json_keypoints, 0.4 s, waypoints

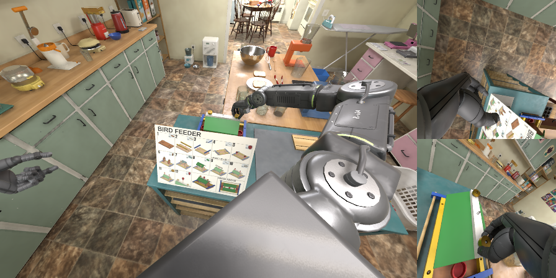R 488 -493 166, 0 0 -100, 100 8 0, 17, tips 11 25 104, 18 54 105, 3 55 106, -11 48 102, -23 49 92. L 505 202 355, 22 -89 -40, 2 -41 91, 25, tips 13 -13 105, 13 -66 106, 6 -37 62, -8 -34 56, -18 -33 50. Base. Head -35 52. Camera 116 -43 686, 50 -35 -79, -57 -82 0
{"right": {"points": [488.0, -493.0, 286.2, 469.3, -494.3, 166.2, 506.2, -491.3, 166.1], "thumb": [11.2, 24.8, 103.7], "index": [17.5, 54.2, 105.0], "middle": [2.5, 54.8, 105.7], "ring": [-10.7, 47.8, 102.5], "little": [-23.2, 48.9, 92.0]}, "left": {"points": [478.4, 308.5, 403.1, 505.3, 192.5, 375.8, 504.5, 210.9, 334.4], "thumb": [12.9, -13.1, 104.5], "index": [12.9, -65.5, 105.7], "middle": [5.5, -36.5, 62.4], "ring": [-8.4, -33.8, 55.7], "little": [-17.6, -33.3, 49.9]}, "base": [0.0, 0.0, 0.000], "head": [-0.611, 0.906]}

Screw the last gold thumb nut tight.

{"right": {"points": [487.9, -493.6, 287.4, 476.8, -492.8, 167.4, 498.4, -493.9, 167.3], "thumb": [16.3, 54.1, 90.4], "index": [17.0, 36.6, 98.9], "middle": [3.6, 40.5, 99.8], "ring": [-10.7, 47.7, 102.5], "little": [-23.1, 48.8, 92.0]}, "left": {"points": [478.2, 308.3, 403.3, 505.0, 192.3, 376.1, 504.3, 210.7, 334.6], "thumb": [13.0, -13.0, 104.5], "index": [12.9, -65.6, 105.7], "middle": [5.5, -36.5, 62.5], "ring": [-8.4, -33.8, 55.0], "little": [-17.5, -33.2, 49.9]}, "base": [0.0, -0.1, 0.000], "head": [-0.608, 0.907]}
